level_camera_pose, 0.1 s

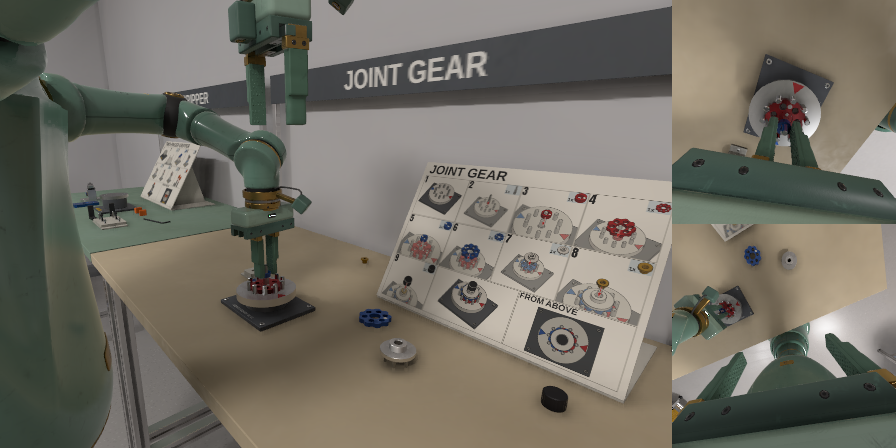R -73 -13 479, 0 100 0, 50 0 -86, 110. L -132 260 690, 0 100 0, -65 0 -76, 19. Base. Camera 338, 0 24 97, 100 0 0
R482497370500600500550500414110 L467565423500600500435500424019 B500500500

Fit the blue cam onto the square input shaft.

L467566423500600500435500424000
